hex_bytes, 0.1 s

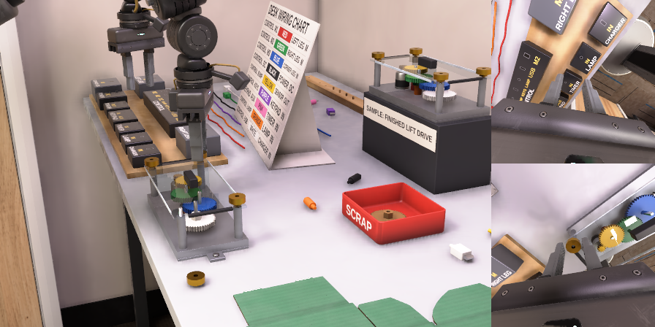R -97 383 1110, 0 100 0, -9 0 -100, 32. L -240 318 1391, 0 100 0, -81 0 -59, 35. Base. Camera 1272, -1 35 94, 100 3 0

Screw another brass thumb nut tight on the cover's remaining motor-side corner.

800800800800800800B68800800800800800800AE8800800800
